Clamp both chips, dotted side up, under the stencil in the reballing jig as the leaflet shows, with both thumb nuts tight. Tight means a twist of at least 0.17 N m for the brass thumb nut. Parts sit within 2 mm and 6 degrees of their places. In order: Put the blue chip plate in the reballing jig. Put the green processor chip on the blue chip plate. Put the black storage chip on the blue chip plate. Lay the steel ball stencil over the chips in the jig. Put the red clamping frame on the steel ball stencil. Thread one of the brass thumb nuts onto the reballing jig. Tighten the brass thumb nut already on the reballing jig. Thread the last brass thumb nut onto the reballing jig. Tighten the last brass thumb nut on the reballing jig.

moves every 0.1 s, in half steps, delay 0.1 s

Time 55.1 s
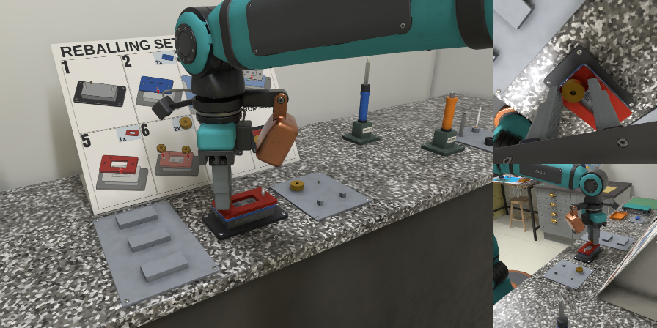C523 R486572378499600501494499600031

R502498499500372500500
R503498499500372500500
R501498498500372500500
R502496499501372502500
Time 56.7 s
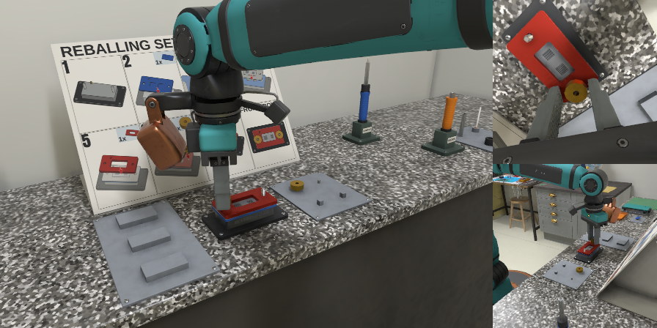C523 R486572378501600500516499401031

R503498499500372500500
R503496499498372499500
R503496497499372499500
R501498497500372500500
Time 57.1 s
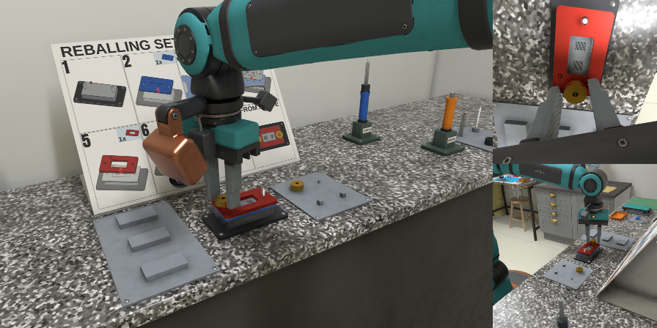C523 R486572377501600500582499443031

R501498497500372500500
R502498498500380500500
R502498500500418500500
R502498498500460500500
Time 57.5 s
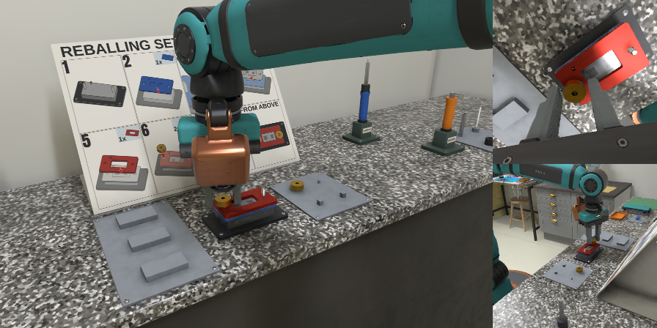C523 R486572377501600501598499519031

hold
hold
hold
R503496499502546501469
